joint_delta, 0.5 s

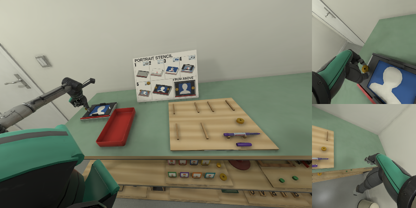R joints 94 52 -49 112 -113 102 -132, 532 -199 242, 0 0 -100, 100 0 0, 96, tips 15 -12 123, 21 106 124, 4 106 125, -13 107 122, -28 104 102. L joints 104 113 -93 80 56 -71 68, 249 811 50, 0 0 -100, 8 -100 0, 11, tips 15 -28 124, 16 -64 126, 7 -45 63, -10 -43 56, -22 -42 50. Torso joints 171. Base. Head 41 26. Camera 167 60 409, 56 59 -58, 64 -76 -14

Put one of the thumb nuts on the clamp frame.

Rt500500500 L498501492502500507507489t501487496i501513496m500501500r500500500l501501501 B500500500 E499500
